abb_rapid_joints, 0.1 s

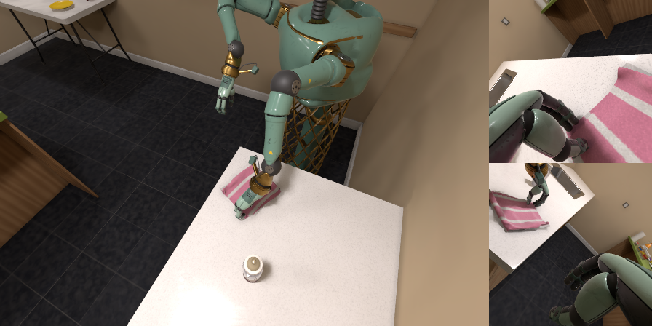R joints 114 17 61 114 64 43 -107, 383 30 133, 0 0 -100, 77 64 0, 36, tips 13 15 104, 18 64 105, 3 64 105. L joints 109 16 -29 86 -59 23 69, 437 393 16, -7 -2 -100, -92 -39 7, 21, tips 13 -23 104, 18 -57 105, 3 -57 105. Torso joints 794. Camera 539 676 714, -19 -54 -82, -94 33 0
T_ROB_R: MoveAbsJ [114.3,16.9,61.1,113.9,63.6,42.7,-106.6], vmax, fine, tool0;
T_ROB_R: g_MoveTo 36.0;
T_ROB_R: Set_thumb [12.7,15.2,104.5];
T_ROB_R: Set_index [17.8,63.6,105.4];
T_ROB_R: Set_middle [3.3,64.0,105.2];
T_ROB_L: MoveAbsJ [108.7,16.3,-29.1,85.8,-59.3,22.6,68.6], vmax, fine, tool0;
T_ROB_L: g_MoveTo 21.5;
T_ROB_L: Set_thumb [13.0,-22.5,104.2];
T_ROB_L: Set_index [17.7,-56.5,105.2];
T_ROB_L: Set_middle [3.4,-56.6,105.4];
Set_torso [793.8];

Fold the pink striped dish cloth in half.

T_ROB_R: MoveAbsJ [114.3,16.9,61.1,113.8,63.7,42.7,-106.7], vmax, fine, tool0;
T_ROB_R: g_MoveTo 36.7;
T_ROB_R: Set_thumb [12.2,14.3,104.7];
T_ROB_R: Set_index [17.7,63.6,105.3];
T_ROB_R: Set_middle [3.3,64.1,105.1];
T_ROB_L: MoveAbsJ [107.5,16.3,-28.9,85.0,-58.4,22.8,68.2], vmax, fine, tool0;
T_ROB_L: g_MoveTo 21.7;
T_ROB_L: Set_thumb [13.1,-22.8,104.1];
T_ROB_L: Set_index [17.6,-56.7,105.2];
T_ROB_L: Set_middle [3.4,-56.1,105.2];
